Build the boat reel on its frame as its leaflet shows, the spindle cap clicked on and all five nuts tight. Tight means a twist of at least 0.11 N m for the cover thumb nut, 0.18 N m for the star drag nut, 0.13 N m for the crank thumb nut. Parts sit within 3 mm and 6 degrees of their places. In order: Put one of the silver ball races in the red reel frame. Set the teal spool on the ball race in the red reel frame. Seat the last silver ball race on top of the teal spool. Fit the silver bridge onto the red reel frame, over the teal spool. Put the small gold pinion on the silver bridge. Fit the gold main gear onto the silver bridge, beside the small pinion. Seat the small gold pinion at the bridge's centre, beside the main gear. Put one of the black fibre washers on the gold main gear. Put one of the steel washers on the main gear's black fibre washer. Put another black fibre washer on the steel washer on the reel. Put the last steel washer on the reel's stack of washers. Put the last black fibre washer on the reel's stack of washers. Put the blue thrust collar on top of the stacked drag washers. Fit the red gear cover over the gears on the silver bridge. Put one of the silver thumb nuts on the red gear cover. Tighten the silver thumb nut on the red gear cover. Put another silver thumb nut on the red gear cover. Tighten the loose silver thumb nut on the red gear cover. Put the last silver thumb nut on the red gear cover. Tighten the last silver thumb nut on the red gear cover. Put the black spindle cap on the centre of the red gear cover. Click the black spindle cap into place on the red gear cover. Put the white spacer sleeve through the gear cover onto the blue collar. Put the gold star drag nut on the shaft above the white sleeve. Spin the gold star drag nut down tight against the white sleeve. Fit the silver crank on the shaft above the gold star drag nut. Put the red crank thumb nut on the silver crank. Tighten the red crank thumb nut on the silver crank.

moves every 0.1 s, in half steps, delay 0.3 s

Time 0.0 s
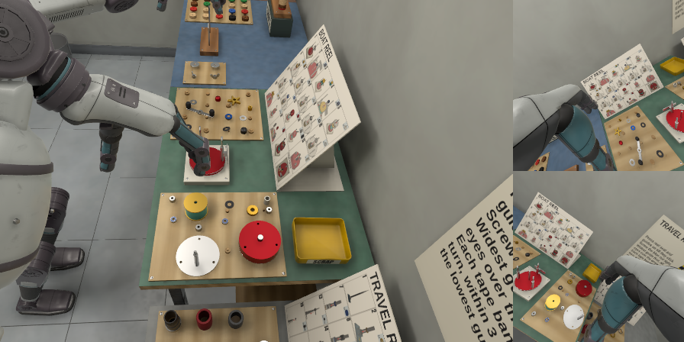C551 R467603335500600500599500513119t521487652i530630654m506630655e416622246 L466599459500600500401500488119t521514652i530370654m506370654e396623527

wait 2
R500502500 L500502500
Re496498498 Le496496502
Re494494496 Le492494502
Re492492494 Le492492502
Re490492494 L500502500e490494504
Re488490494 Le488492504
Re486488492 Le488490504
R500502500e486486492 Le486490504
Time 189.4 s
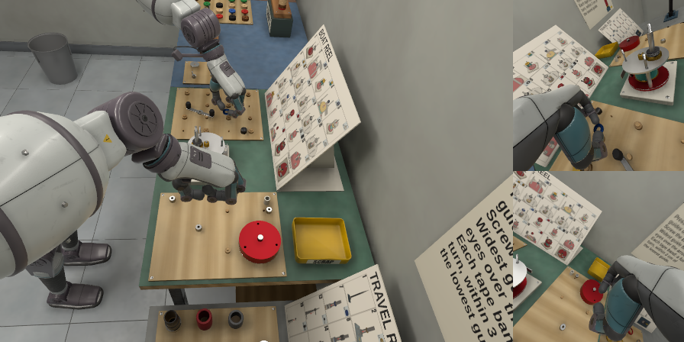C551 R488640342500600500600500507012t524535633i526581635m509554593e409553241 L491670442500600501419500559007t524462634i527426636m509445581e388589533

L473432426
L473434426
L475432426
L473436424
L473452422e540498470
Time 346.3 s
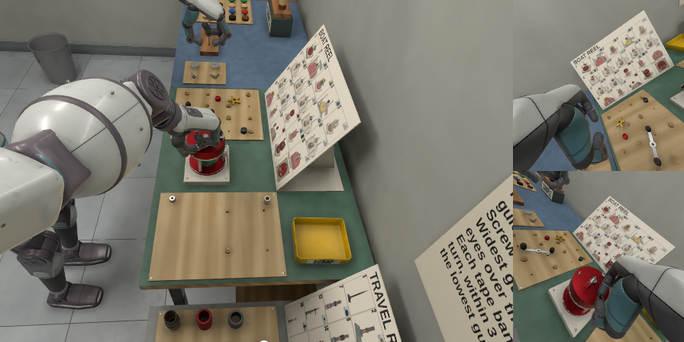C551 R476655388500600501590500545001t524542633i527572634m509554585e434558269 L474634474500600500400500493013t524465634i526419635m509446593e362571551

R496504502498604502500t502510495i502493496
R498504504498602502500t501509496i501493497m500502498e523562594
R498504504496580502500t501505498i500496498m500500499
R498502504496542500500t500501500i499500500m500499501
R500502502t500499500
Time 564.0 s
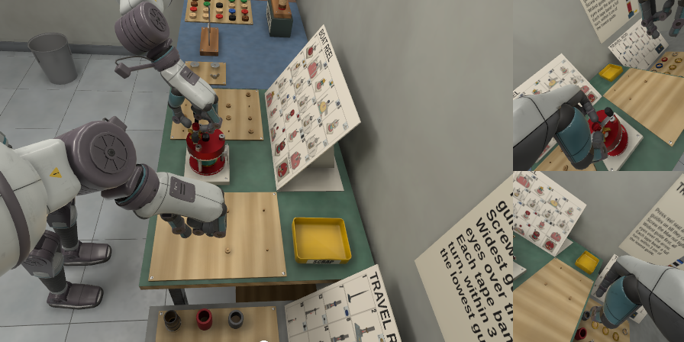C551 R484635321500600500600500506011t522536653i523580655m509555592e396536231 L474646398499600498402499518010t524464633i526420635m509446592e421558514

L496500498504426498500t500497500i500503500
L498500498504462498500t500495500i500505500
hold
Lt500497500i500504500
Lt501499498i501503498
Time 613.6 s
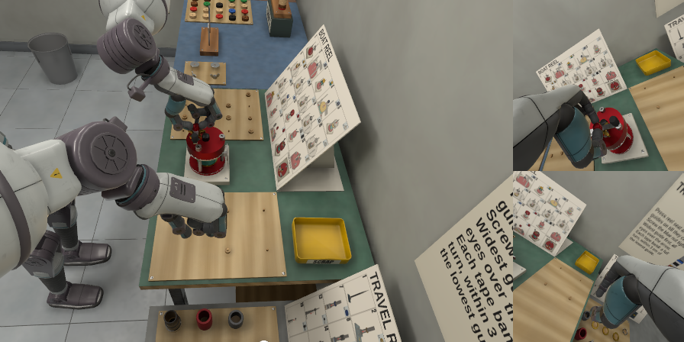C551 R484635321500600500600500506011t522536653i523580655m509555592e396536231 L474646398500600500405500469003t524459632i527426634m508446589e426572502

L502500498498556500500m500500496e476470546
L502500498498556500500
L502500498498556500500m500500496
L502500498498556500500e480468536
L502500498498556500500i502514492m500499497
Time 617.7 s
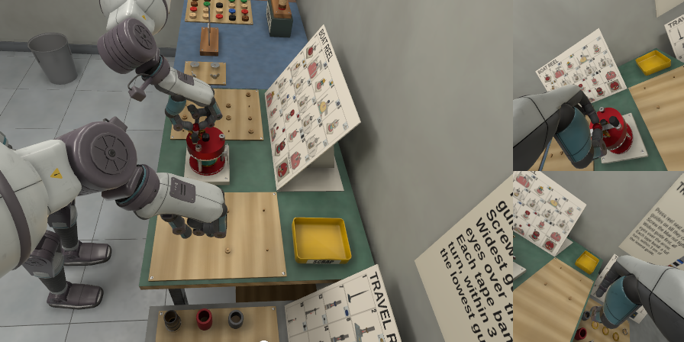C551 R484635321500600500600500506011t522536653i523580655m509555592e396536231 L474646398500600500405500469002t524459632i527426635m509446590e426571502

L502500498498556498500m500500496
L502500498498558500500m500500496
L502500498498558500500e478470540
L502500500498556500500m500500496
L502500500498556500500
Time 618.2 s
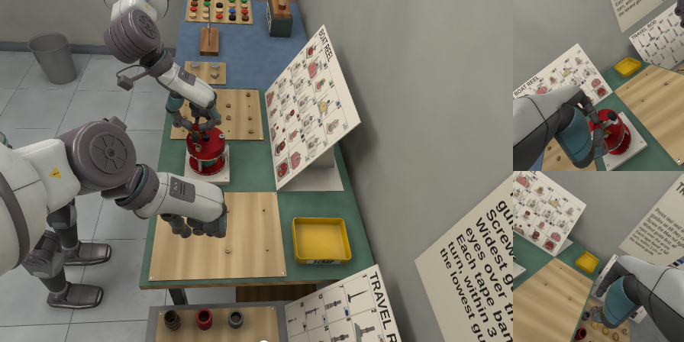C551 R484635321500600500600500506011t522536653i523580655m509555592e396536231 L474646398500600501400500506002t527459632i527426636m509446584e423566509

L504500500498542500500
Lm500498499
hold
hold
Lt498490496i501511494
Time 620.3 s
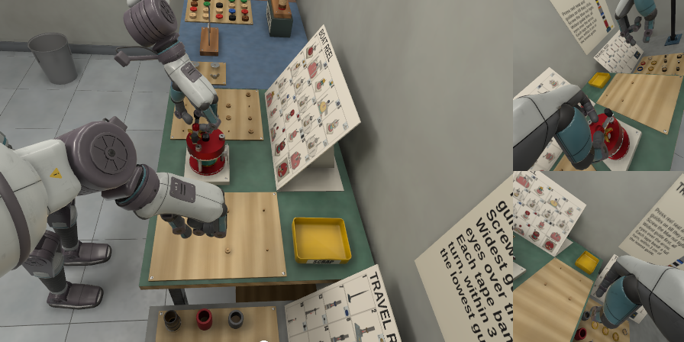C551 R484635321500600500600500506011t522536653i523580655m509555592e396536231 L475643398501600500413501548010t525464633i526420635m509447589e419556517

L511472604500470500500t500511501i499490500e442480556
L511488608500470502500t497511506i498489506e440490553
L511498608502470502500t496511512i497489512e440494551
L513502608502470500500t498511515i498493514e442496544
L513506604502472500500t499507511i499497509e446498540
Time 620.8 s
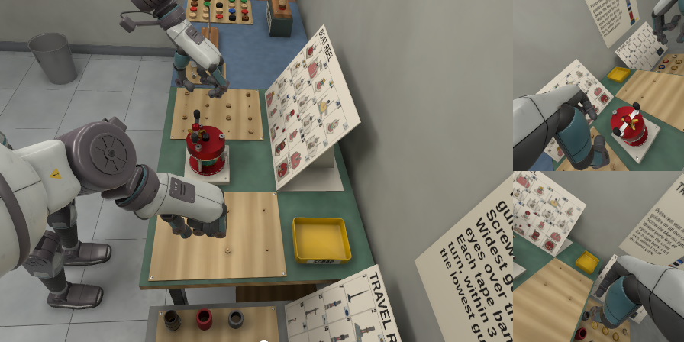C551 R484635321500600500600500506011t522536653i523580655m509555592e396536231 L477631417500600499405501530024t524473634i525411635m509446593e408549530

L509512596502474500500t498503505i499497505e452502532
L507514580502478500500t500501501e462504524
L507512560500482500500t500502500e472502516
L504514540500488500500t502500500
L504508524502492500500
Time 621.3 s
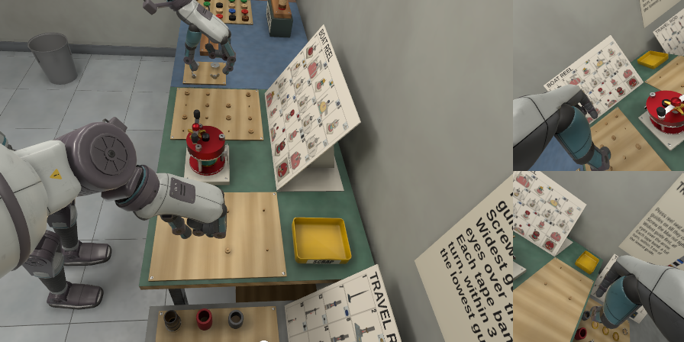C551 R484635321500600500600500506011t522536653i523580655m509555592e396537231 L480632445500600500400500504044t521487650i522399651m509446593e393549541

L502502510
Lt498500500
Lt499500500
hold
hold
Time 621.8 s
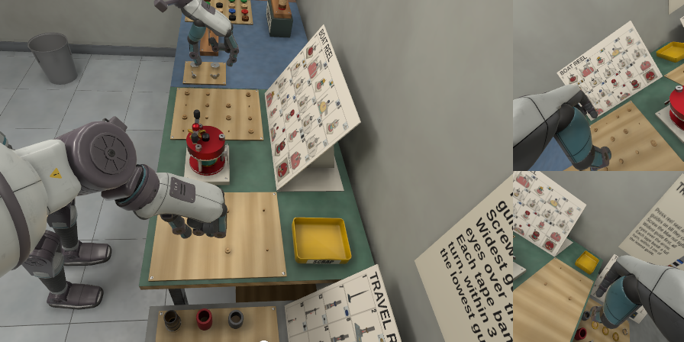C551 R484635321500600500600500506011t522536653i523580655m509555592e396536231 L481634455500600500400500493044t522486651i521397652m509446593e388549544

hold
hold
hold
hold
hold
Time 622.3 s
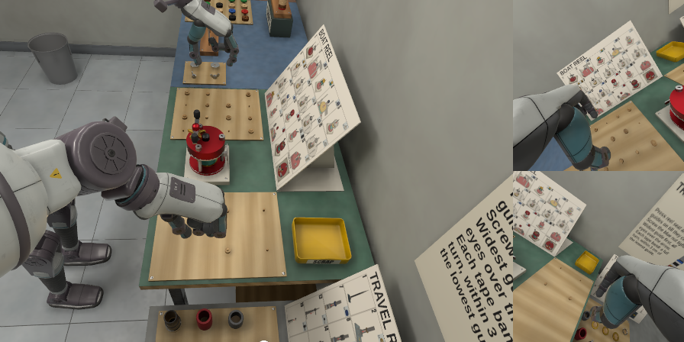C551 R484635321500600500600500506011t522536653i523580655m509555592e396536231 L481634455500600500400500494044t521486651i521397652m509446593e388549544

hold
hold
hold
hold
hold
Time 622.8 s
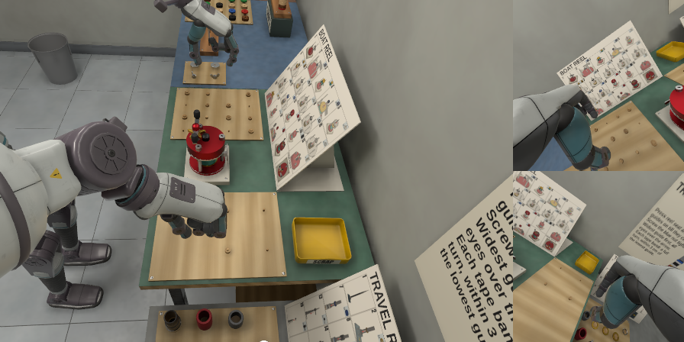C551 R484635321500600500600500506011t522536653i523580655m509555592e396536231 L481634455500600500400500494044t521486651i521397652m509446593e388549544

done
